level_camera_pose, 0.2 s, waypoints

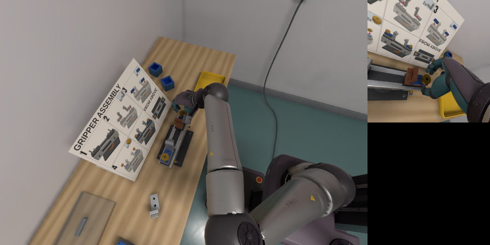R 0 623 358, 0 100 0, -77 0 63, 44, tips 15 18 124, 24 76 125, 7 77 125, -10 40 66, -21 39 60. Camera 764, 0 89 45, 100 0 0
R500656340500600500423500563044t500500500i500500500m500500500r500500500l500500500

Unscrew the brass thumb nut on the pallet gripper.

R500656340500600501422499563028t500507500i500491500m500491500l501500499
